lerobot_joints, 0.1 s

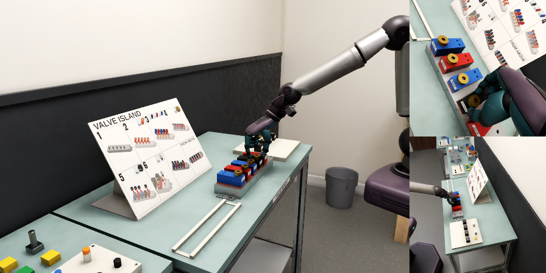R joints -43 18 -6 104 31 26 -43, 431 356 85, 0 0 -100, 55 84 0, 18, tips 15 24 125, 15 69 125, 7 43 74, -10 40 66, -21 39 59. Torso joints 549. Base. Camera -296 1109 472, 77 -56 -29, -60 -80 -3
{"j1.pos": -43.2, "j2.pos": 18.2, "j3.pos": -6.1, "j4.pos": 103.6, "j5.pos": 31.5, "j6.pos": 25.8, "j7.pos": -43.4, "grip.pos": 18, "thumb_x.pos": 14.6, "thumb_y.pos": 23.8, "thumb_z.pos": 124.6, "index_x.pos": 15.0, "index_y.pos": 69.2, "index_z.pos": 125.4, "middle_x.pos": 6.5, "middle_y.pos": 43.3, "middle_z.pos": 73.7, "ring_x.pos": -9.8, "ring_y.pos": 40.2, "ring_z.pos": 66.3, "little_x.pos": -21.4, "little_y.pos": 39.2, "little_z.pos": 59.3, "t1.pos": 548.8, "forward.pos": 0.0, "left.pos": 0.0, "turn_left.pos": 0.0}

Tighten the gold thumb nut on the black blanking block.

{"j1.pos": -42.8, "j2.pos": 18.3, "j3.pos": -5.8, "j4.pos": 103.5, "j5.pos": 31.9, "j6.pos": 25.9, "j7.pos": -44.1, "grip.pos": 10, "thumb_x.pos": 14.6, "thumb_y.pos": 29.8, "thumb_z.pos": 124.6, "index_x.pos": 15.0, "index_y.pos": 64.2, "index_z.pos": 125.4, "middle_x.pos": 6.5, "middle_y.pos": 43.3, "middle_z.pos": 73.8, "ring_x.pos": -9.8, "ring_y.pos": 40.2, "ring_z.pos": 66.5, "little_x.pos": -21.2, "little_y.pos": 39.1, "little_z.pos": 58.9, "t1.pos": 548.8, "forward.pos": 0.0, "left.pos": 0.0, "turn_left.pos": 0.0}
